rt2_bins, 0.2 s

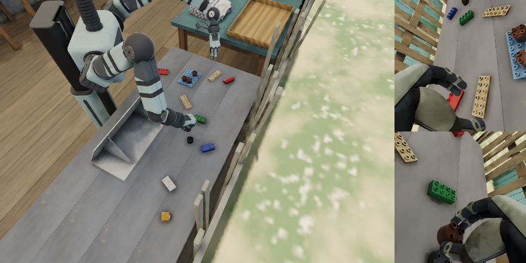R 423 -307 76, -1 -1 -100, 85 53 -1, 24, tips 13 21 104, 20 58 105, 5 58 105, -8 36 47. L 576 157 112, -1 0 -100, -11 99 0, 46, tips 12 -10 104, 20 -69 105, 5 -69 105, -8 -34 55. Base. Camera 433 -855 945, 3 52 -86, 100 -5 1

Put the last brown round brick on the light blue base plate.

0 144 169 129 129 127 136 224 128 128 128 128 128 128 128 128 128 128 128 128 155 142 137 128 128 144 109 128 128 128 128 128 128 128 128 128 128 128 128 128 128 128
